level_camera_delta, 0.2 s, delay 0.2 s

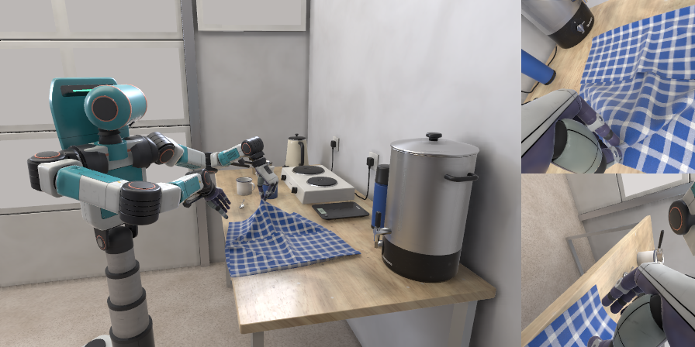R -155 512 1217, 57 82 8, -27 9 96, 40, tips 15 20 122, 21 75 123, 4 75 123, -12 76 119, -28 78 107. L 8 481 1312, -18 98 11, -85 -21 49, 0, tips 15 -40 123, 21 -53 121, 2 -48 123, -13 -48 119, -28 -50 106. Camera 1478, -1 28 96, 100 2 0

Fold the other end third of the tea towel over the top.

R507502508502509501499t500500500i500499501m500500500r500500500l500501500 L503498491t506463478i498518492m503511494l500500500
